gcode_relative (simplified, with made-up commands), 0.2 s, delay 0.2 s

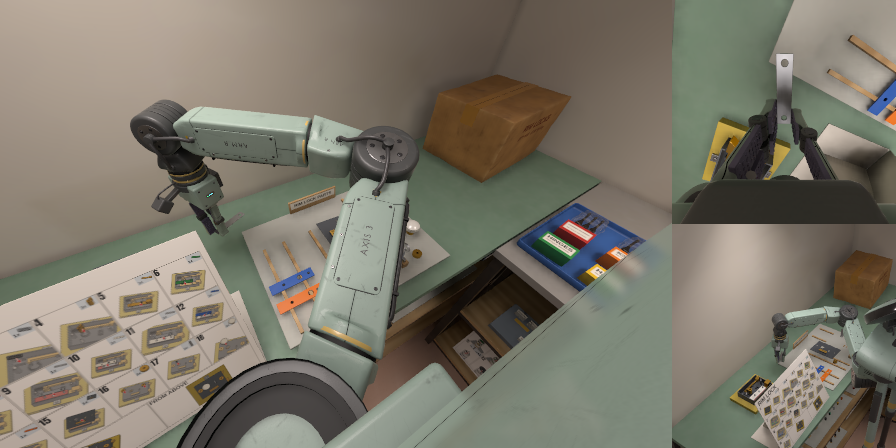R 701 13 107, 0 0 -100, -89 -45 0, 17. Base. Head -30 48. Camera 224 -39 543, 58 -34 -74, -50 -87 0

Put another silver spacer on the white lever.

G91 G1 X-1.3 Y8.1 Z0.1 A0.4 B-0.3 C7.9 S11.8
